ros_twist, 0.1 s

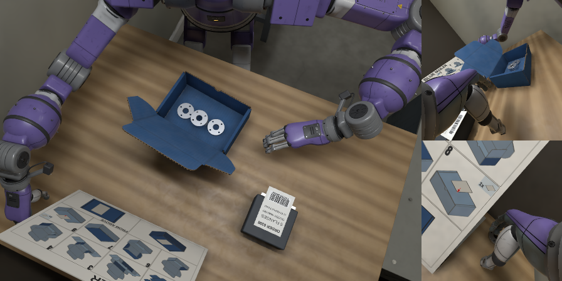R 631 -447 849, 1 0 -100, 99 -14 1, 64, tips 15 7 124, 24 86 125, 6 86 126, -10 40 66. L 390 216 902, 5 -26 -97, -18 95 -26, 89, tips 15 5 124, 21 -99 125, 4 -99 125, -13 -99 122. Base. Camera 674 42 1792, -29 -3 -96, -8 100 -1

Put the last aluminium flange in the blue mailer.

right_twist: {linear: {x: 0.000, y: 0.000, z: 0.000}, angular: {x: 0.00, y: 0.00, z: 0.00}}
right_gripper: {position: 0.063}
right_thumb: {thumb_x: 0.000, thumb_y: 0.000, thumb_z: 0.000}
right_index: {index_x: 0.000, index_y: 0.000, index_z: 0.000}
right_middle: {middle_x: 0.000, middle_y: 0.000, middle_z: 0.000}
right_ring: {ring_x: 0.000, ring_y: 0.000, ring_z: 0.000}
left_twist: {linear: {x: 0.000, y: 0.000, z: 0.000}, angular: {x: 0.00, y: 0.00, z: 0.00}}
left_gripper: {position: 0.089}
left_thumb: {thumb_x: 0.000, thumb_y: 0.000, thumb_z: 0.000}
left_index: {index_x: 0.000, index_y: 0.000, index_z: 0.000}
left_middle: {middle_x: 0.000, middle_y: 0.000, middle_z: 0.000}
left_ring: {ring_x: 0.000, ring_y: 0.000, ring_z: 0.000}
cmd_vel: {linear: {x: 0.011, y: -0.032}, angular: {z: 0.05}}
